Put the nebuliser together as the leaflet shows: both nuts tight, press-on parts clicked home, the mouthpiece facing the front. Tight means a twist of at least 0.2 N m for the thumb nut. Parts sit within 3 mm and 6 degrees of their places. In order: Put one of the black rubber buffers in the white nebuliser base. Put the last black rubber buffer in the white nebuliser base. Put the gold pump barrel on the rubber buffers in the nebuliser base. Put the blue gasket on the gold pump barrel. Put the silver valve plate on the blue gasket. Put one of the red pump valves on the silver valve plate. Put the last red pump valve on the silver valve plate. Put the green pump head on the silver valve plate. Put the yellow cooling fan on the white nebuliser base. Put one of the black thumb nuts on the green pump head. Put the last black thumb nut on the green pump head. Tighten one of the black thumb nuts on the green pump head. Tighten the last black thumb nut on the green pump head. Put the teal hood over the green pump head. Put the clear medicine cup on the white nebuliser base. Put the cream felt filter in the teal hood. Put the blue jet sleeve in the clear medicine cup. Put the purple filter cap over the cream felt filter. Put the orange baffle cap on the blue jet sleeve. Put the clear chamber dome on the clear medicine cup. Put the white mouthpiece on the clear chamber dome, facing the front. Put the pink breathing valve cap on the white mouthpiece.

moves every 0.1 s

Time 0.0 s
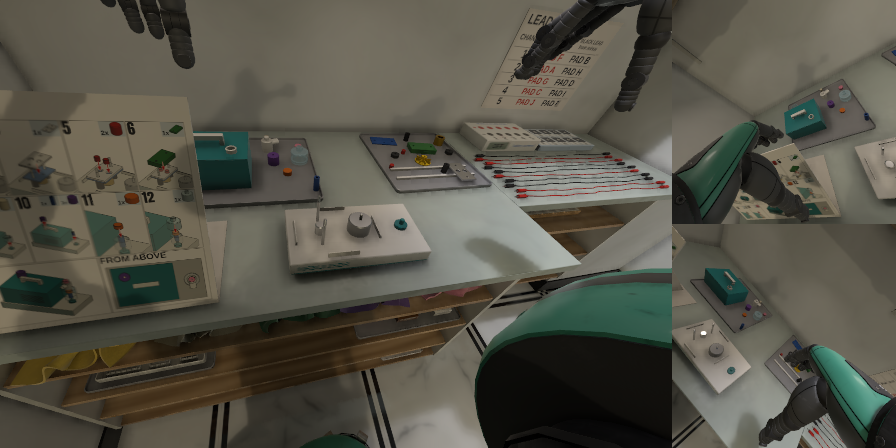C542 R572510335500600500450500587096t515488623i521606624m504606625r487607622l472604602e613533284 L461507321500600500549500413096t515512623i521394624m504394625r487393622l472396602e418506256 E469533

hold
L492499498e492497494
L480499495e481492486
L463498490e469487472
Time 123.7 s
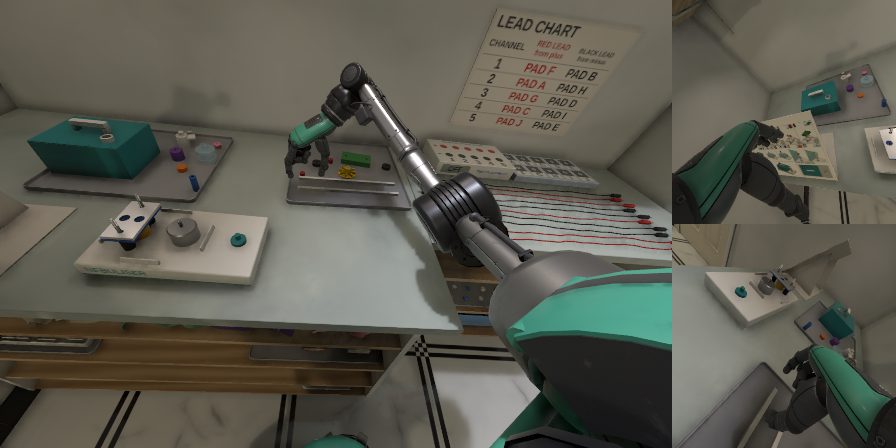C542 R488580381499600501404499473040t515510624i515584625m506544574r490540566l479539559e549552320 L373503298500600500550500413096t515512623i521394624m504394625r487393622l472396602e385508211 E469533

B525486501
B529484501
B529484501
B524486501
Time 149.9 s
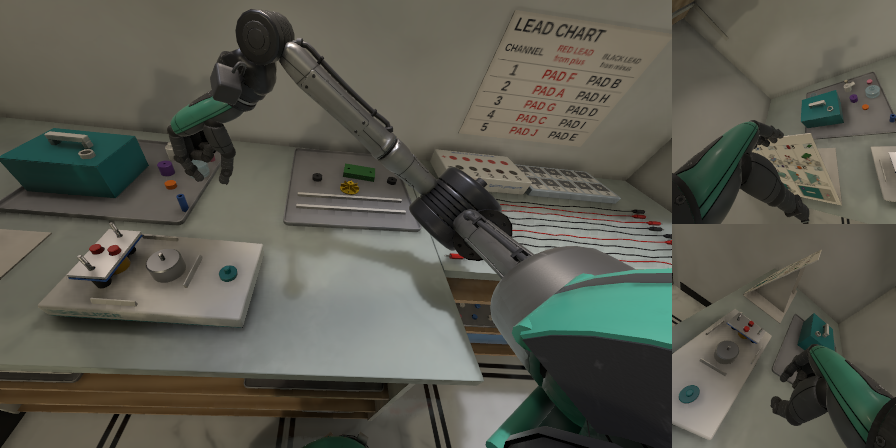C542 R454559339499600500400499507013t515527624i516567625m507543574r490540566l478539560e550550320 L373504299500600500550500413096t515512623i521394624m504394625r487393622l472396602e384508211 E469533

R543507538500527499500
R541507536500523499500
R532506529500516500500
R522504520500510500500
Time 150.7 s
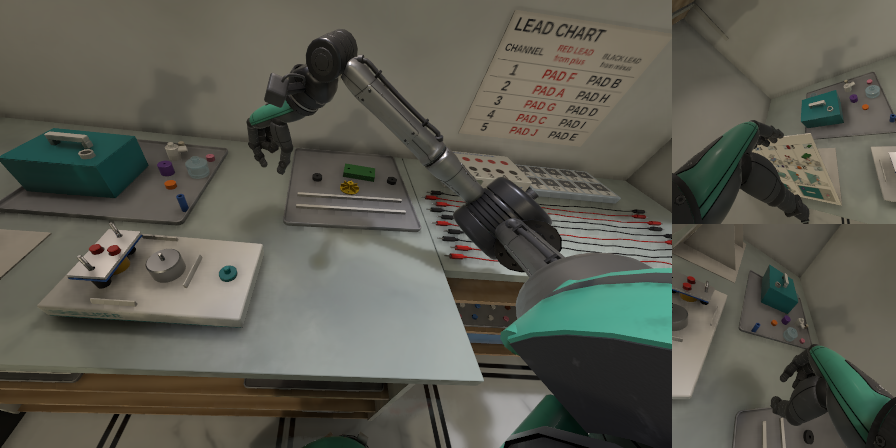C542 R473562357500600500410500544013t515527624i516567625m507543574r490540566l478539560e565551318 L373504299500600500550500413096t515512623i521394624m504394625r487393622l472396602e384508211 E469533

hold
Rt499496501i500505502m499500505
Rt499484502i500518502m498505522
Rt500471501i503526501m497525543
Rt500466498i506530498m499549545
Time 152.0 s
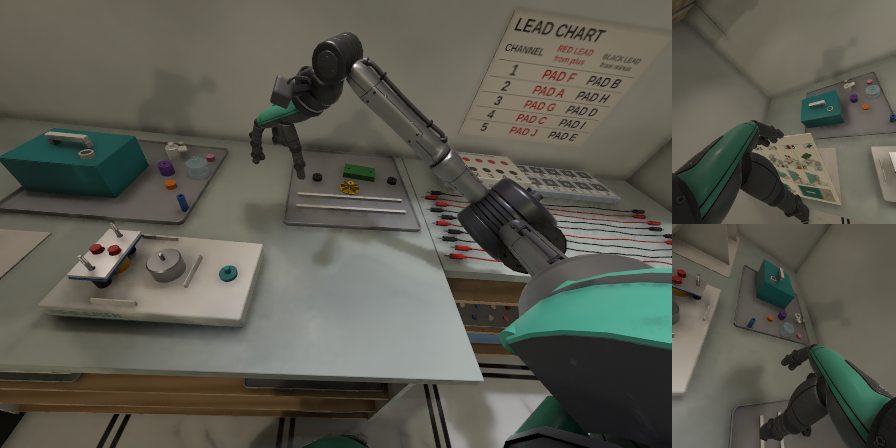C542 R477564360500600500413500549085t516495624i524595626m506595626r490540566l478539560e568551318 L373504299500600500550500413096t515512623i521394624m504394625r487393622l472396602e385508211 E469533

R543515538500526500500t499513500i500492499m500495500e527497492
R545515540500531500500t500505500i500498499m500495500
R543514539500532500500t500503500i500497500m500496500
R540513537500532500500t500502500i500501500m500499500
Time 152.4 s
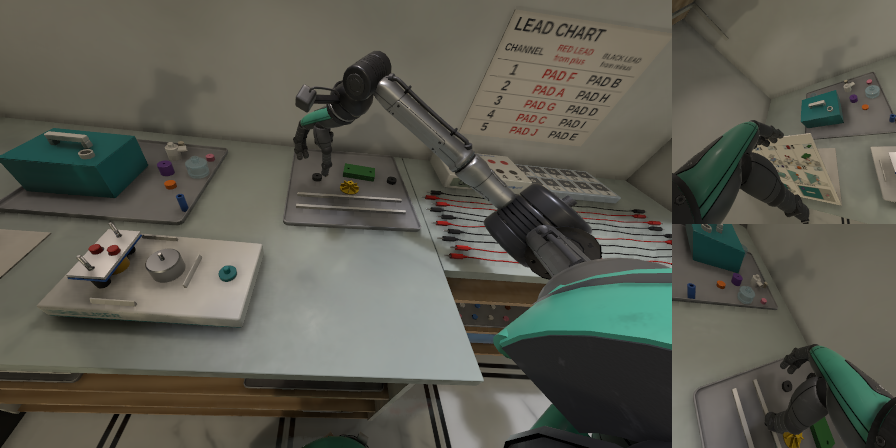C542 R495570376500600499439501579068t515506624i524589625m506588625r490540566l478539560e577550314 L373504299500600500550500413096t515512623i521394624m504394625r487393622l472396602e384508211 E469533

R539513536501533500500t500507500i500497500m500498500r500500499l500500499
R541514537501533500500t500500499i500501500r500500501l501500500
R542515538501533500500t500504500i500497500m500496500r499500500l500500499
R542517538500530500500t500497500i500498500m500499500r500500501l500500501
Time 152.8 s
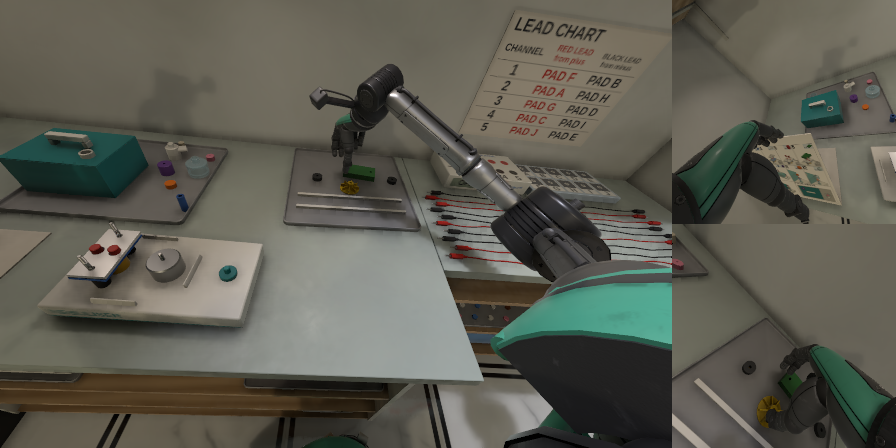C542 R512576392500600499481501598063t515509624i524588626m506586625r490540566l479539559e579550314 L373504299500600500550500413096t515512623i521394624m504394625r487393622l472396602e384508211 E469533

R539518536500526500500
R530519527501519500500
R517517516501511499500
R507512506
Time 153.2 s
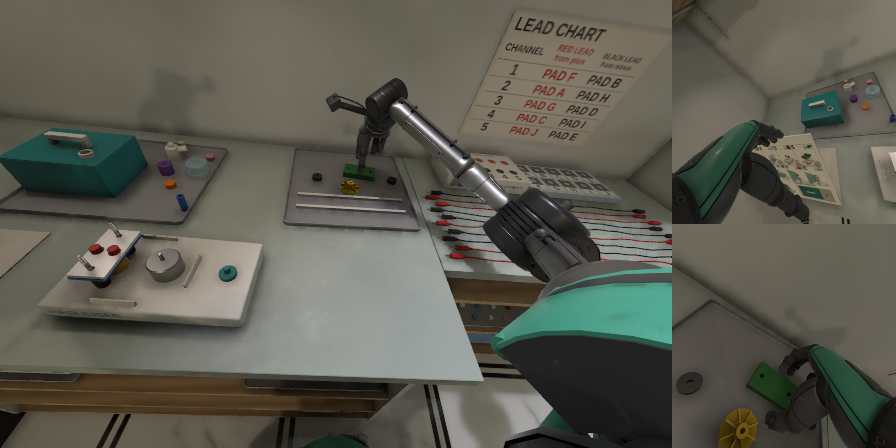C542 R524584403499600499509501600063t515508624i524586625m506586625r490540566l478539560e576552314 L373504299500600500550500413096t515512623i521394624m504394625r487393622l472396602e384507211 E469533

R501505502
R500501500500501500500
hold
hold
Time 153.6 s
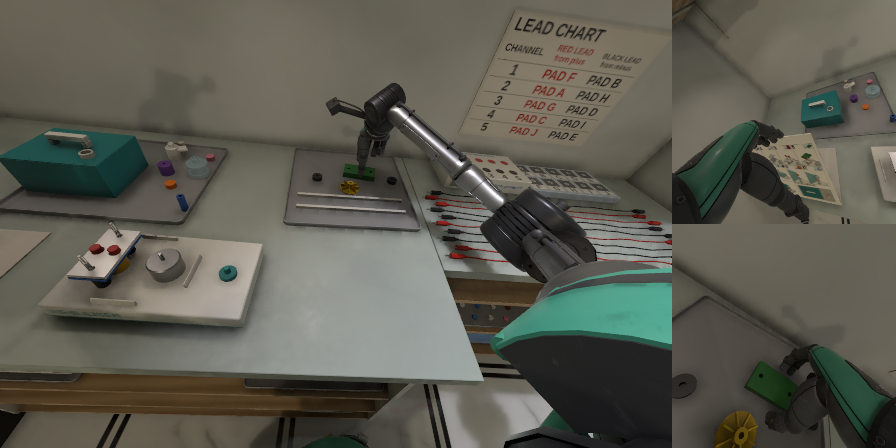C542 R525585404500600499511501599063t515508624i524586625m506586625r490540566l478539560e576552314 L373504299500600500550500413096t515512623i521394624m504394625r487393622l472396602e384508211 E469533

R500505505501500500500
R500511509
R499514507
R499513503
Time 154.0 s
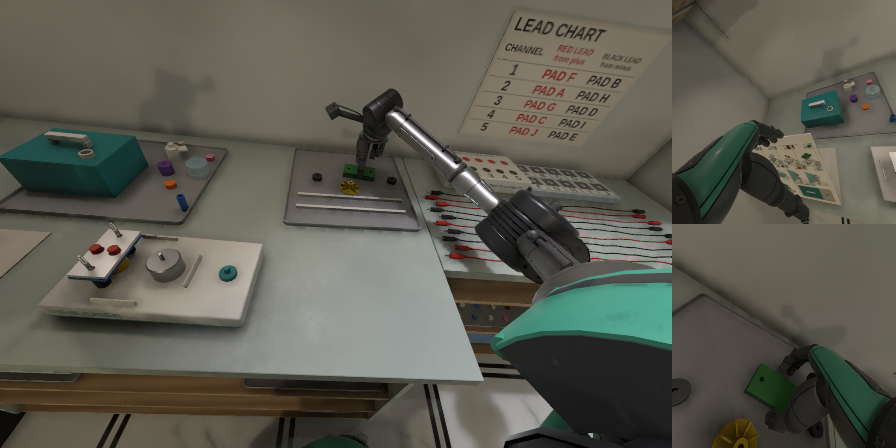C542 R524589406500600500511500599063t515508624i524586625m506586625r490540566l478539560e574553315 L373504299500600500550500413096t515512623i521394624m504394625r487393622l472396602e384508211 E469533

R500509500
hold
R500500500
hold
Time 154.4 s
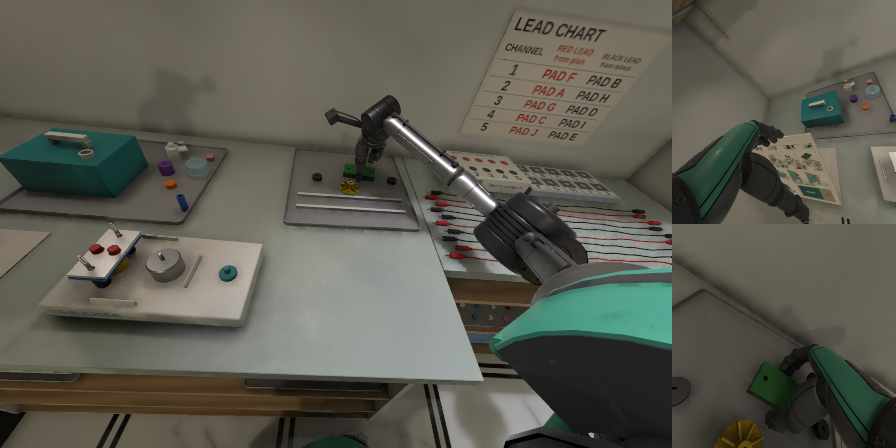C542 R524591406500600500511500599063t515508624i524586625m506586625r490540566l478539560e574554314 L373504299500600500550500413096t515512623i521394624m504394625r487393622l472396602e384508211 E469533

R500500500
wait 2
Rt500503500i500497500m500497500
Rt500505500i500495500m500495500
R500499500t500505500i500495500m500495500
Rt500505500i500495500m500495500
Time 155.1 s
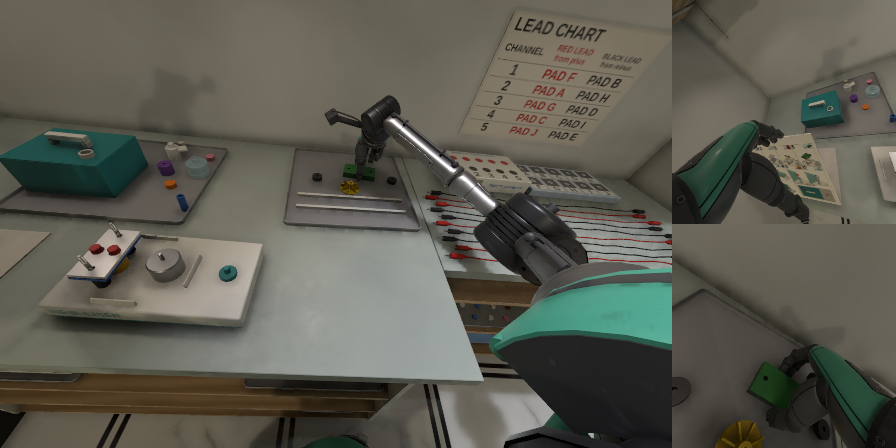C542 R524591406500600500511500599055t515512624i524582625m506581625r490540566l478539560e574554314 L373504299500600500550500413096t515512623i521394624m504394625r487393622l472396602e384508211 E469533

Rt500504500i500495500m500495500
Rt500504500i500495500m500495500
Rt500504500i500495500m500495500
Rt500501500i500499500m500499500
Rt500508499i500497499m500497499r500500499l501500499
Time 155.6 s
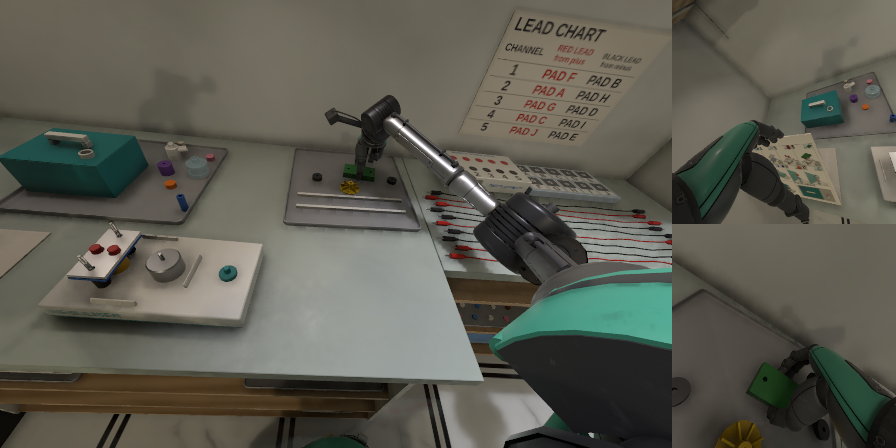C542 R524591406500600500511500599048t515514625i524577626m506577626r490540566l478539560e574554314 L373504299500600500550500413096t515512623i521394624m504394625r487393622l472396602e384507211 E469533

Rt501515498i499495499m500494498r500500497l501500497
Rt501518497i499492499m500492498
Rm500492498r500500497l501500497
Rt501518497i499490499m500490498r500500497l501500497
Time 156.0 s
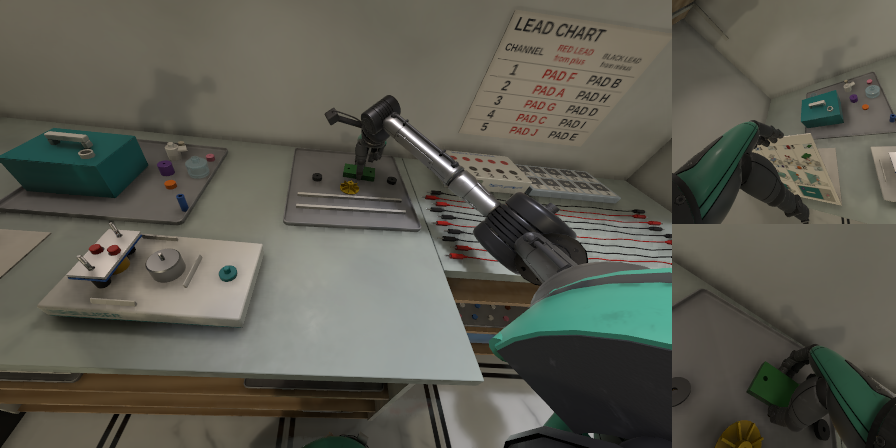C542 R524591406500600500511500599045t515516624i523576625m506576625r491540563l479539557e574554314 L373504299500600500550500413096t515512623i521394624m504394625r487393622l472396602e384508211 E469533

hold
Rr500500497l500500498
Rr500500497l500500498
hold
Rr499501498l500501498
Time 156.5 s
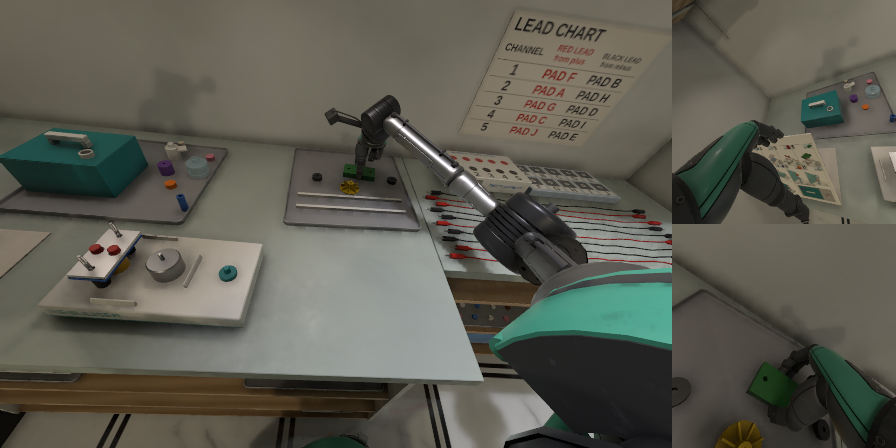C542 R524591406500600500511500599045t515516624i523576626m507576626r491540558l479539553e574554314 L373504299500600500550500413096t515512623i521394624m504394625r487393622l472396602e384508211 E469533

hold
hold
R500486499500499500500r500501499l500501499e503492501
R497471496500498500500
R487458486500494500500
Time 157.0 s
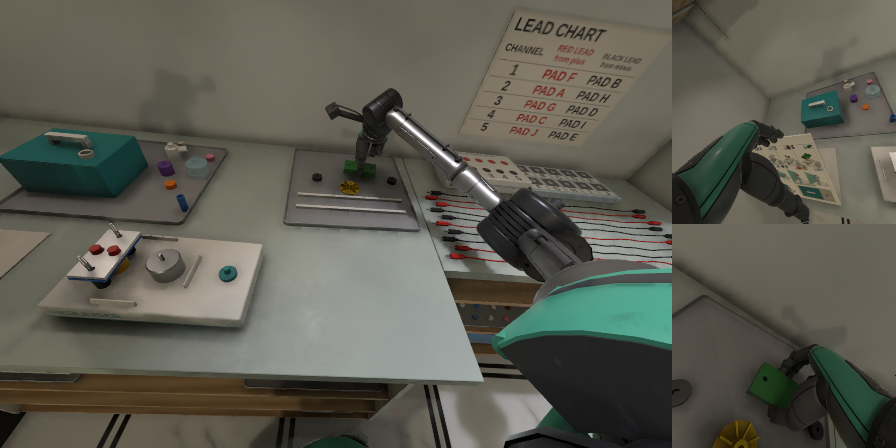C542 R524586406500600500509500600045t515516624i523576626m507576626r490541557l478541552e575552315 L373504299500600500550500413096t515512623i521394624m504394625r487393622l472396602e384508211 E469533

R474458475500489500500r500501499l500501499
R462464465500485500500
R455475459500483500500
R451483455500480500500r499501499
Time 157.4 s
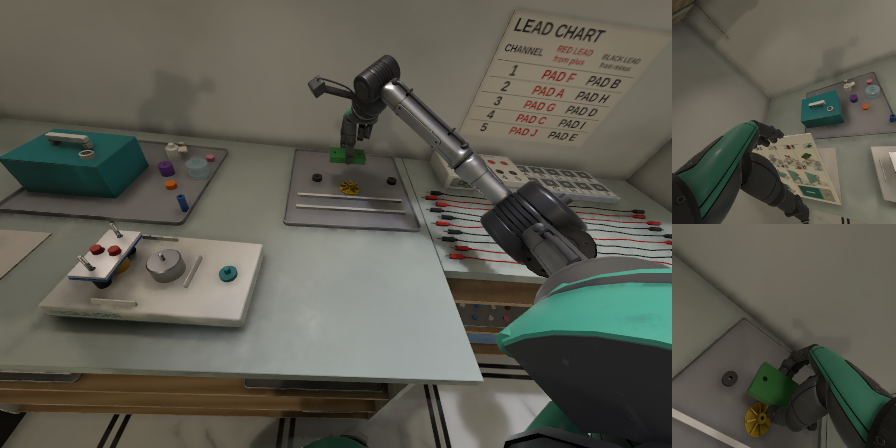C542 R510572393500600501491499600045t515516624i523576626m507576626r490542556l478542551e575550316 L373504299500600500550500413096t515512623i521394624m504394625r487393622l472396602e384508211 E469533

R450487454500478500500e494501502
R450488454499477500500e491500504
R450488454499476500500
R450489454499475500500
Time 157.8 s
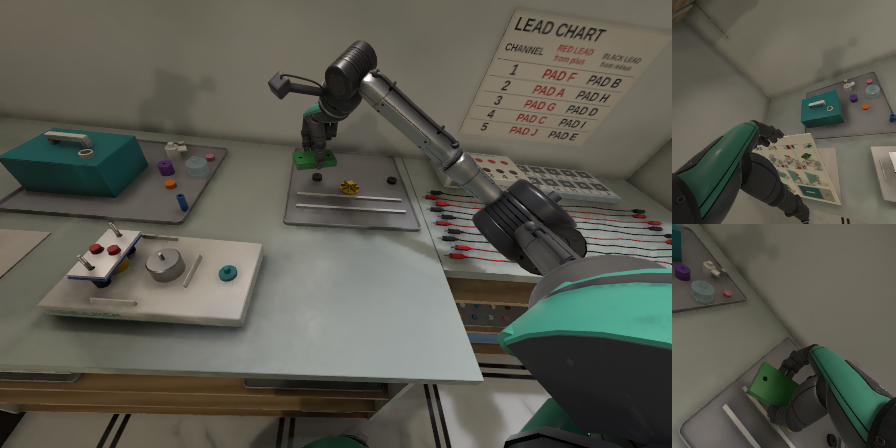C542 R490566374500600501460499592045t515516624i523576626m507576626r489543556l478542551e571550317 L373504299500600500550500413096t515512623i521394624m504394625r487393622l472396602e384508211 E469533

R449488454500474500500
R450488454500473500500
R450488454499473500500
R451488455499474501500
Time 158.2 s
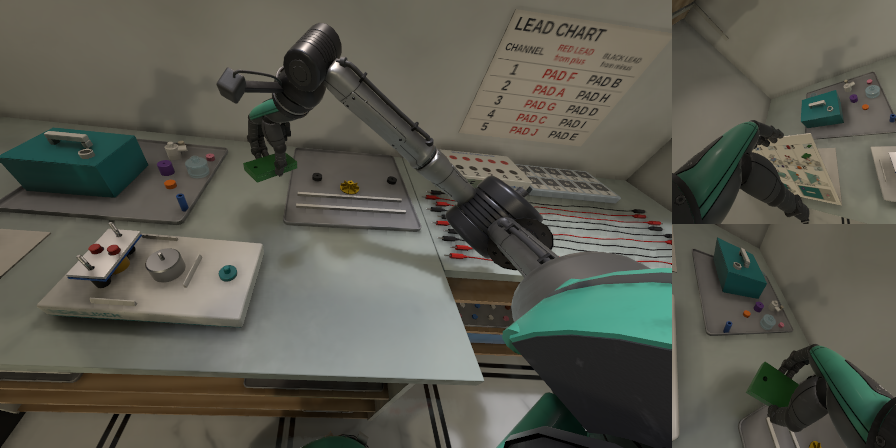C542 R470561355500600501429499571045t515516624i523576626m507576626r489543556l478542551e561551319 L373504299500600500550500413096t515512623i521394624m504394625r487393622l472396602e384507211 E469533

R451489455499474501500e467497504
R451488455500475500500e464494503
R450488455500476500500e460494502
R450488454500477501500e457494499
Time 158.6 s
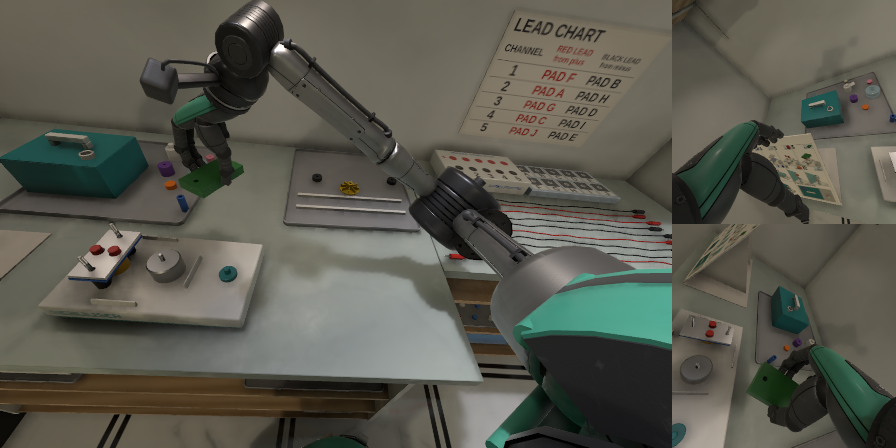C542 R449557337499600500409499541045t515516624i523576626m507576626r489543556l478542551e545549321 L373504299500600500550500413096t515512623i521394624m504394625r487393622l472396602e384508211 E469533

R451489455499478501500
R451490455500480501500
R452496455500482500500
R457509461500485500500
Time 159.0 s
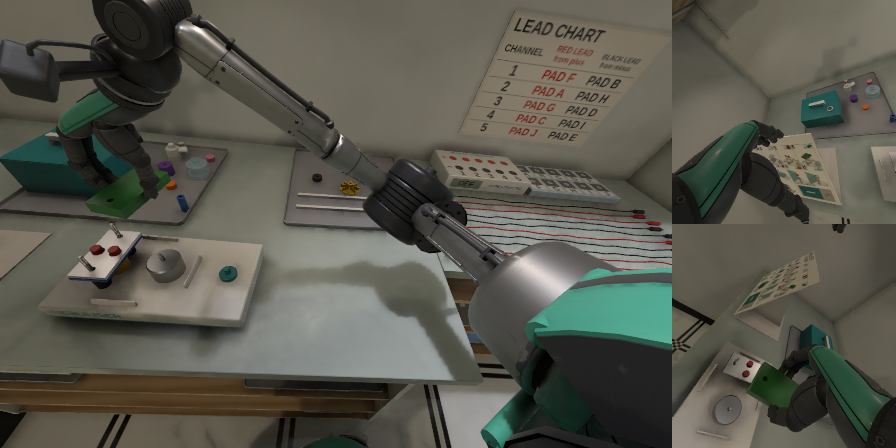C542 R429553318499600500401499513045t515516624i523576626m507576626r489543556l478542551e527547318 L373504299500600500550500413096t515512623i521394624m504394625r487393622l472396602e384508211 E469533

R466522469500488501500
R480528482499493501500
R493524493500497501500
R500515500500499501500
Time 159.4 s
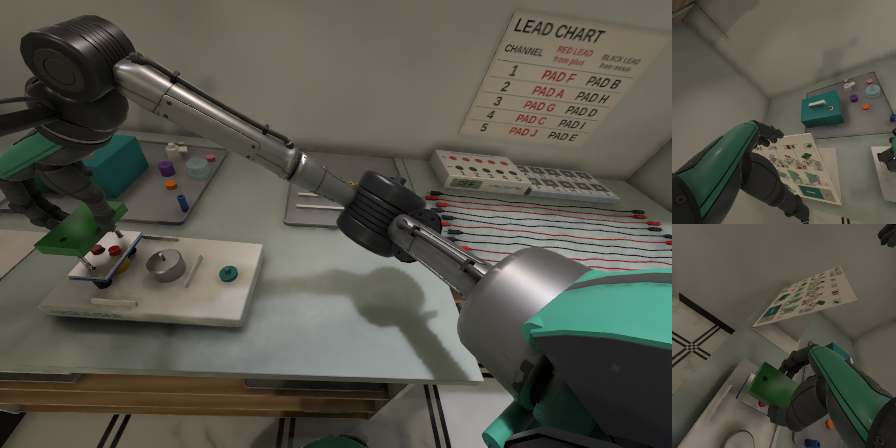C542 R419563309499600499400499501045t515516624i523576626m507576626r489543556l478542551e520550314 L373504299500600500550500413096t515512623i521394624m504394625r487393622l472396602e385508211 E469533

R501506501
hold
hold
hold
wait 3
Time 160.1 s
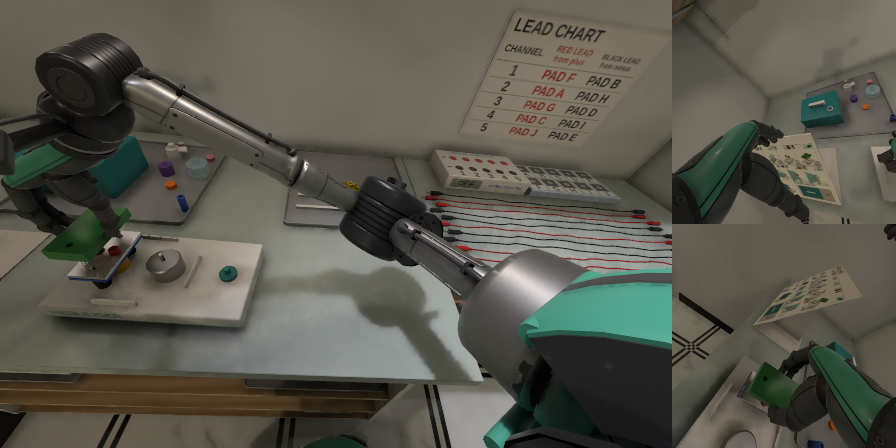C542 R419564309498600499400498501045t515516624i523576626m507576626r489543556l478542551e521551314 L373504299500600500550500413096t515512623i521394624m504394625r487393622l472396602e384508211 E469533

R500500499
R499502500499500500500
R499503500
R499504500
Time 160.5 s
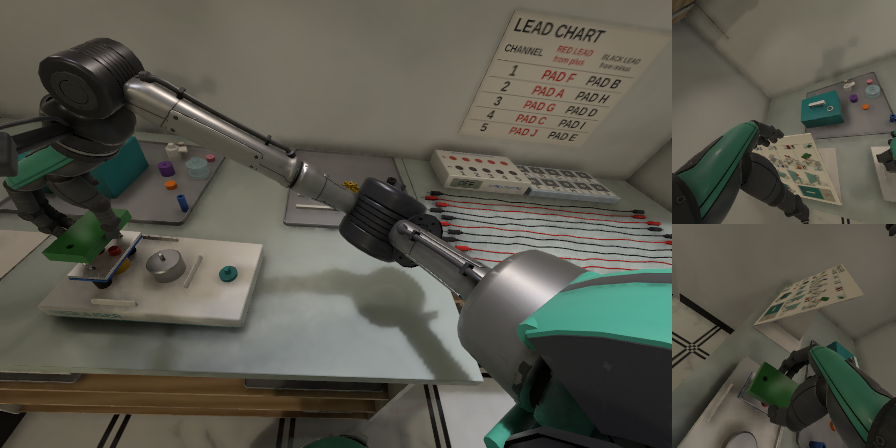C542 R419565309498600498400498501045t515516624i523576626m507576626r489543556l478542551e521552314 L373504299500600500550500413096t515512623i521394624m504394625r487393622l472396602e384508211 E469533

R500504499
R500503500
R501502500
R501502500
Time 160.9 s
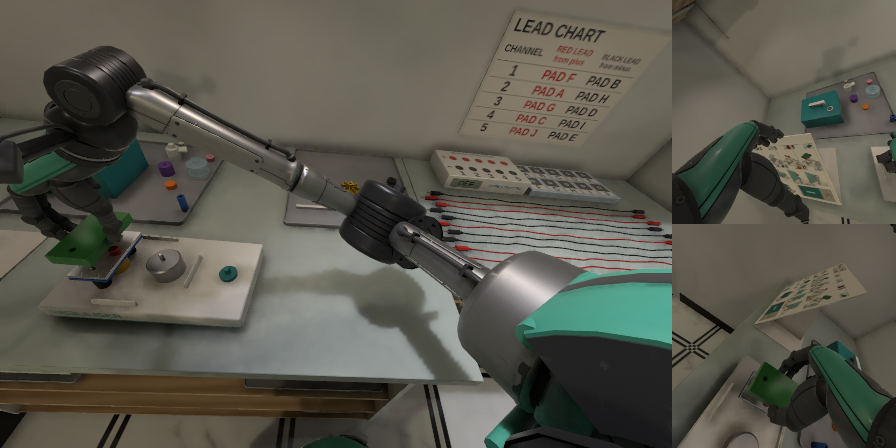C542 R419567309498600498400498501045t515516624i523576626m507576626r489543556l478542551e521553314 L373504299500600500550500413096t515512623i521394624m504394625r487393622l472396602e384508211 E469533

R500503500
R500504500
R500505499
R500505499i500491498m499491497r500501500
